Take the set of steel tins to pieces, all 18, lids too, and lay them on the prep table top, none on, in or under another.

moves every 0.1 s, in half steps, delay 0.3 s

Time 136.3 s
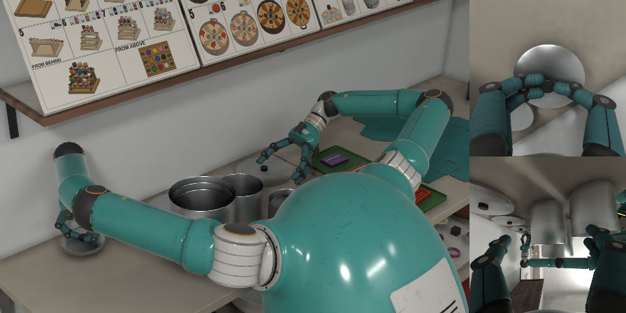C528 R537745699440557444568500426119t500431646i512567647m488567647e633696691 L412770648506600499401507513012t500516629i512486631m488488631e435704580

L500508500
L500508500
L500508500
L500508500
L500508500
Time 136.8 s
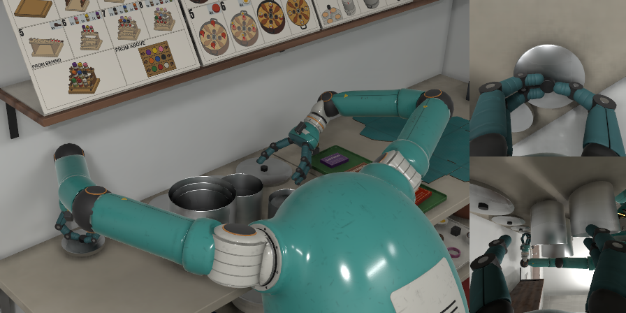C528 R537745699440557444568500426119t500431646i512567647m488567647e633696691 L411771648506600499401507513012t500516629i512486631m488488631e435705580

L500506500
L500500500t500489494
Lt500488494i500512493m500511492
hold
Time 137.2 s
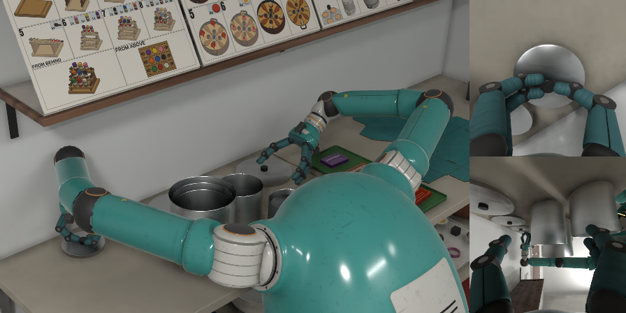C528 R537745699440557444568500426119t500431646i512567647m488567647e633696691 L411772648506600499401507513012t500516629i512486631m488488631e435705580

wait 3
Lt500489494i500511494m500510493
Lt500495497i500505497m500505497
Lt500501500i500499500m500499500
Lt500502500i500498500m500498500
Lt500503500i500497500m500497500
Lt500504500i500496500m500496500
Lt500506500i500493500m500492500
Lt500506501i500495500
Lt500505501m500495500
Lt500504501
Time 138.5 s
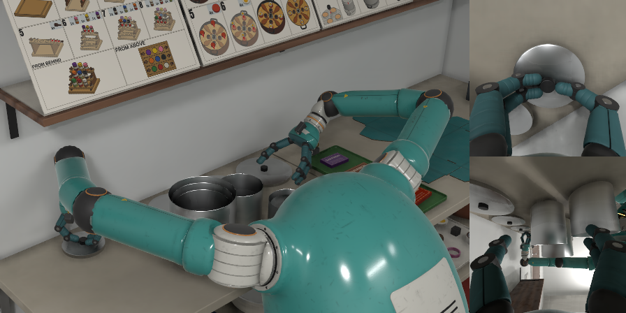C528 R537745699440557444568500426119t500431646i512567647m488567647e633696691 L412772648506600499401507513021t500521629i512482631m488484631e435705580

hold
L499500498
L499496498t500501501
L500486500
L503476501t500497500
